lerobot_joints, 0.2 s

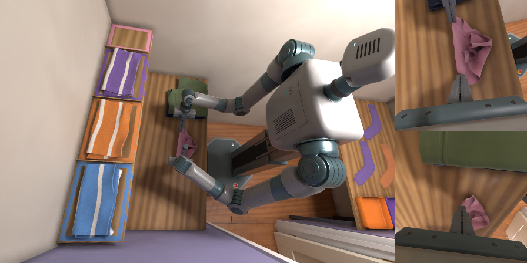R joints 6 -4 -1 100 22 -100 98, 499 -95 61, 7 43 -90, -100 6 -6, 2. L joints 15 16 -30 98 35 -93 -60, 509 101 60, 3 -29 -96, -100 5 -5, 2. Torso joints 940. Base. Camera 584 338 1202, -16 -35 -92, -98 -1 17
{"right_j1.pos": 5.7, "right_j2.pos": -3.9, "right_j3.pos": -0.7, "right_j4.pos": 100.3, "right_j5.pos": 22.1, "right_j6.pos": -100.1, "right_j7.pos": 98.4, "right_grip.pos": 2, "left_j1.pos": 15.3, "left_j2.pos": 15.8, "left_j3.pos": -29.8, "left_j4.pos": 98.4, "left_j5.pos": 34.7, "left_j6.pos": -92.6, "left_j7.pos": -59.9, "left_grip.pos": 1, "t1.pos": 939.5, "forward.pos": 0.0, "left.pos": 0.0, "turn_left.pos": 0.0}

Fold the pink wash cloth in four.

{"right_j1.pos": 6.2, "right_j2.pos": -3.9, "right_j3.pos": -0.7, "right_j4.pos": 103.3, "right_j5.pos": 22.5, "right_j6.pos": -100.3, "right_j7.pos": 97.9, "right_grip.pos": 0, "left_j1.pos": 15.6, "left_j2.pos": 16.3, "left_j3.pos": -29.7, "left_j4.pos": 101.9, "left_j5.pos": 33.5, "left_j6.pos": -93.1, "left_j7.pos": -58.5, "left_grip.pos": 0, "t1.pos": 939.5, "forward.pos": 0.0, "left.pos": 0.1, "turn_left.pos": 0.0}
